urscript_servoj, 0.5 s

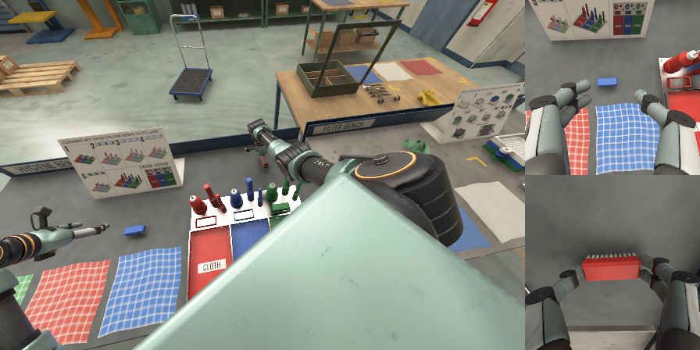R joints 40 17 33 5 -77 14, 566 -444 31, -6 -13 -99, 90 -44 0, 78, tips 0 -50 145, 12 45 147, -12 46 146. L joints 17 19 106 37 -93 65, 575 254 249, 43 -30 -85, -58 -82 0, 61, tips 0 40 145, 12 -38 146, -12 -39 146. Torso joints 879. Base. Head -40 56. Camera 109 -46 788, 43 -36 -83, -64 -77 0
servoj([0.7055, 0.2963, 0.5746, 0.0869, -1.3377, 0.2371]) # right
rq_move(97) # right
set_thumb([0.000, -0.050, 0.145]) # right
set_index([0.012, 0.045, 0.147]) # right
set_middle([-0.012, 0.046, 0.146]) # right
servoj([0.2980, 0.3374, 1.8423, 0.6415, -1.6193, 1.1383]) # left
rq_move(131) # left
set_thumb([0.000, 0.040, 0.145]) # left
set_index([0.012, -0.038, 0.146]) # left
set_middle([-0.012, -0.039, 0.146]) # left
set_torso([0.879])
set_base([0.000, 0.000, 0.0000])
set_head([-0.6988, 0.9785])

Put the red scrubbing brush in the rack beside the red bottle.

servoj([0.6585, 0.3077, 0.7111, 0.1033, -1.4290, 0.2363]) # right
rq_move(132) # right
set_thumb([0.000, -0.035, 0.144]) # right
set_index([0.012, 0.035, 0.146]) # right
set_middle([-0.012, 0.035, 0.146]) # right
servoj([0.2969, 0.3382, 1.8442, 0.6421, -1.6194, 1.1391]) # left
rq_move(130) # left
set_index([0.012, -0.039, 0.146]) # left
set_base([0.000, 0.000, 0.0001])
